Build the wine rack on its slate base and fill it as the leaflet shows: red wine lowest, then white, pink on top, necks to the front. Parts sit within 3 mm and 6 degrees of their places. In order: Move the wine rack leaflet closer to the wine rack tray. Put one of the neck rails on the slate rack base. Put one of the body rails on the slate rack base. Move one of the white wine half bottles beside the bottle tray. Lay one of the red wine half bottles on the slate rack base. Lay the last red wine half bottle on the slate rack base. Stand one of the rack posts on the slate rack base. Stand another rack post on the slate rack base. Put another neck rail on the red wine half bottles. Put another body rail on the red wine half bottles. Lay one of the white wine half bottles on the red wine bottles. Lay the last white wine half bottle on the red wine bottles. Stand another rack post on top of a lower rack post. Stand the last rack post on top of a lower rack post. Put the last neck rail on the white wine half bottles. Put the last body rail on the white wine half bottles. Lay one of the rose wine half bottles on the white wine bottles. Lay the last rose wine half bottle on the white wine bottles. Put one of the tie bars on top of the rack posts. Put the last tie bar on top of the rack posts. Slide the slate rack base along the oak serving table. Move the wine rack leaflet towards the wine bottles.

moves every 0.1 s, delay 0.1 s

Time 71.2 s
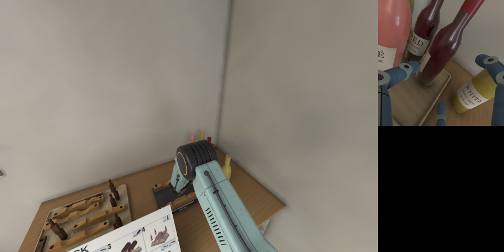C526 R526659419564523573575500434105t500453646i560535647m444533647e506569335

R500500500
hold
R501501501t500487500i497498499m503498499
R503501503
R506502507i496497500m503498500
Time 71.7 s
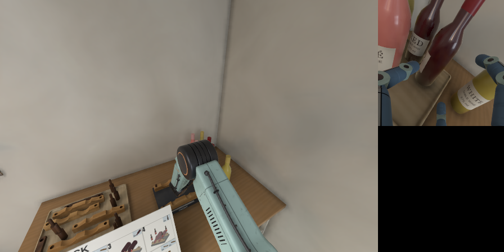C526 R527659420564523573575500434105t500451646i559534647m444533647e506569335

R512504514i495497500m502498500
R517506520t500502500i496497501m504497500
R518506521t500507500i491495501m509495500
R517506520501499500500t500499500i498499500m499500500
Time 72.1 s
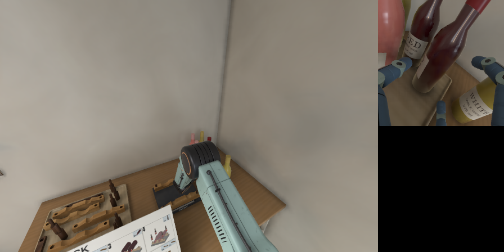C526 R532661426564523573575500434105t500440646i554531646m448530647e509572338

R514504517t500497500m498501500
R512503513t500496500
R508502509m498501500
R505501505
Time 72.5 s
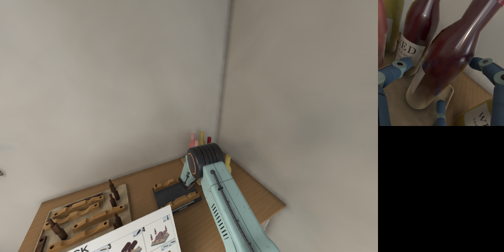C526 R538663433564522574576500435103t500440646i551530647m449529647e514576342

R502500502
hold
hold
Rt500513500i491495500m510495500
Rt500524501i483490501m517490501
